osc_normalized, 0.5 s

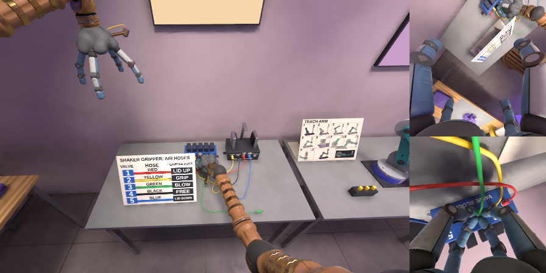R 854 -8 60, 77 30 -56, 37 50 78, 6, tips 0 -17 178, 18 5 178, 2 9 173, -9 -2 173. L 764 336 676, 0 0 -100, 0 -100 0, 195, tips 0 110 179, 110 0 179, 0 -110 179, -110 0 179. Base. Camera 121 0 982, 72 -3 -70, -4 -100 0

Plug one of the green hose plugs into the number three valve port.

[0.018, 0.001, -0.002, 0.000, 0.000, 0.000, 1.00, 0.000, 0.000, 0.000, -0.007, 0.004, -0.007, 0.004, -0.006, -0.006, 0.011, -0.002, -0.004, 0.000, 0.000, 0.000, 0.000, 0.000, 0.000, -1.00, 0.000, 0.000, 0.000, 0.000, 0.000, 0.000, 0.000, 0.000, 0.000, 0.000, 0.000, 0.000, 0.000, 0.000, 0.000]
